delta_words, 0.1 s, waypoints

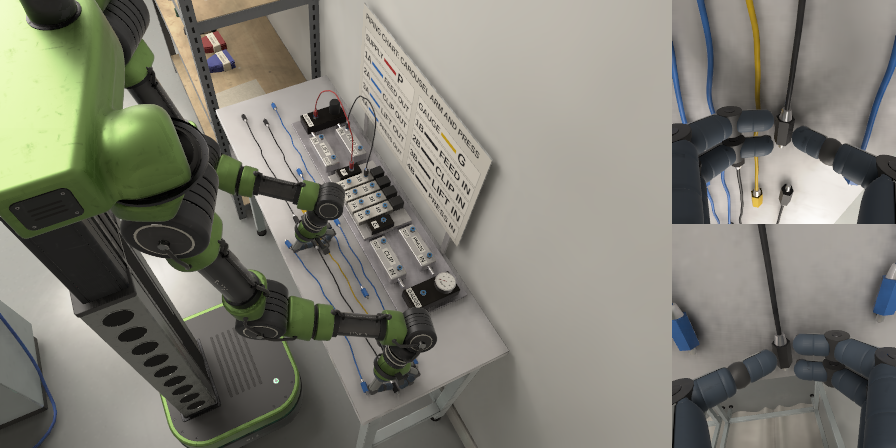R 152 1296 355, 15 98 -13, 90 -8 42, 12, tips 0 -14 127, 12 15 129, -12 15 129. L -56 1299 767, 7 98 19, -87 15 -47, 13, tips 0 15 127, 12 -16 129, -12 -15 129. Base. Camera 2105, 0 84 54, 100 0 0

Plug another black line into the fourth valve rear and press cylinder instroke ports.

R left 4 down 5 near 1 tipleft 1 open 5t500496503i500501502m500502502 L left 23 down 2 near 12 tipleft 1 open 3t500503503i500500501m500499501 B500500500
